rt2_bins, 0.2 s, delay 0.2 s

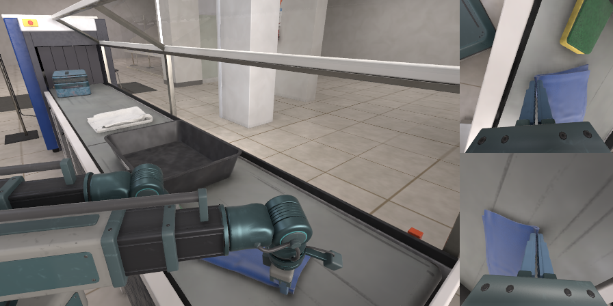R 262 -673 25, 27 -8 -96, -92 27 -28, 3. L 340 -406 26, 27 -9 -96, 92 -27 28, 3. Camera -139 -611 529, 90 13 -42, 13 -99 -1

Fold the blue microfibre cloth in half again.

0 128 128 128 128 128 128 159 128 128 128 128 128 128 158
